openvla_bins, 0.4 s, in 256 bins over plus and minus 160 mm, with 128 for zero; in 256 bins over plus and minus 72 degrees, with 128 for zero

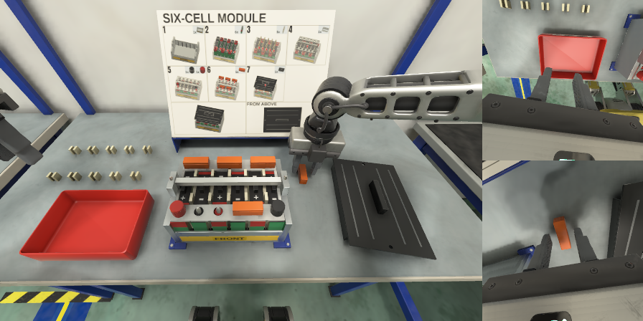R 168 22 510, 0 66 75, 99 8 -7, 38. L -342 -11 292, 0 66 75, 99 13 -11, 36. Base. Head 0 49. Camera 429, 0 -66 -75

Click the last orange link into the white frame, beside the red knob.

128 133 133 128 128 128 89 128 128 128 128 128 128 83 128 128 128 128 128
